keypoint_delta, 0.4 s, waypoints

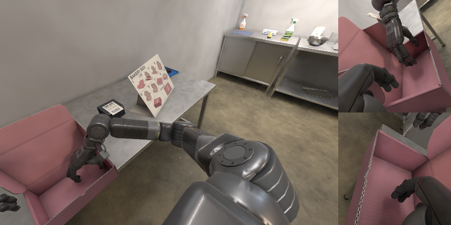R -302 544 255, 3 100 1, -85 3 -52, 71, tips 15 6 125, 23 90 126, 7 93 126, -10 40 66, -21 39 60. L -445 471 80, 3 96 28, -38 27 -88, 63, tips 15 -9 124, 24 -86 126, 6 -89 125, -10 -40 66, -22 -39 60. Base. Head -50 40. Camera 1410, 2 65 76, 100 -2 0

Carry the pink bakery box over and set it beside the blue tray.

R554458519424499524496493533t500514500i500481500m499481500r500500500l500500500 L559517541451480519449520449t500482500i500520500m501519500r500500500l500501500 B500500500 E501500
